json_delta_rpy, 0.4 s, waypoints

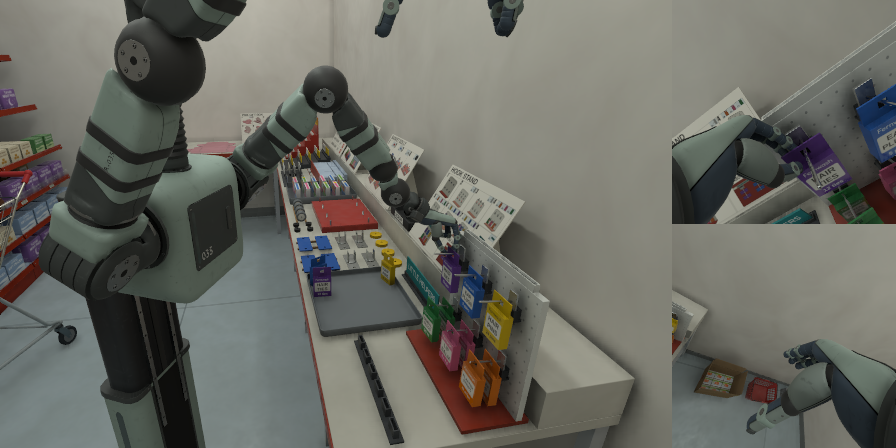R 526 -212 1554, 0 0 -100, 100 0 0, 81, tips 13 -10 103, 18 89 104, 3 89 105, -11 90 102. L 568 328 1095, 32 -12 -94, -81 -55 -20, 11, tips 12 -24 104, 20 -46 106, 5 -49 105, -8 -35 49. Base. Camera 545 -596 1523, -26 89 -38, 96 28 0

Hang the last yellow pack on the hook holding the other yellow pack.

{"right": {"position": {"x": 0.0, "y": 0.0, "z": 0.1}, "rotation": {"roll": -0.1, "pitch": 0.0, "yaw": 0.0}}, "left": {"position": {"x": 0.6, "y": -0.3, "z": 9.7}, "grip": 0.15, "thumb": {"thumb_x": 0.0, "thumb_y": -3.0, "thumb_z": 0.0}, "index": {"index_x": 0.0, "index_y": -5.0, "index_z": -1.0}, "middle": {"middle_x": 0.0, "middle_y": -2.0, "middle_z": 0.0}, "ring": {"ring_x": 0.1, "ring_y": 0.7, "ring_z": 6.3}}}
